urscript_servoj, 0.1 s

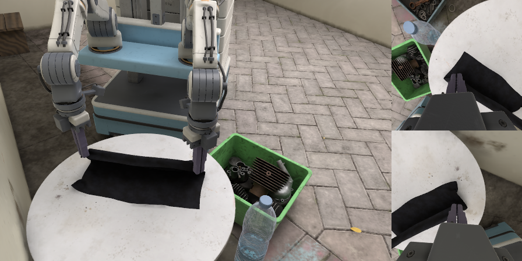R joints -19 53 59 0 69 48, 814 -1 413, -1 0 -100, -49 -87 1, 2. L joints 14 45 76 0 59 33, 792 308 408, 0 0 -100, 73 -68 0, 2. Torso joints 163. Camera 1322 392 960, -77 -14 -62, -21 98 4
servoj([-0.3306, 0.9266, 1.0265, 0.0014, 1.1994, 0.8460]) # right
rq_move(249) # right
servoj([0.2372, 0.7883, 1.3181, 0.0049, 1.0375, 0.5785]) # left
rq_move(247) # left
set_torso([0.163])

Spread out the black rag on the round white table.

servoj([-0.3161, 1.0609, 0.8721, 0.0038, 1.2106, 0.8093]) # right
rq_move(251) # right
servoj([0.2271, 0.9065, 1.1946, 0.0049, 1.0427, 0.5949]) # left
rq_move(255) # left
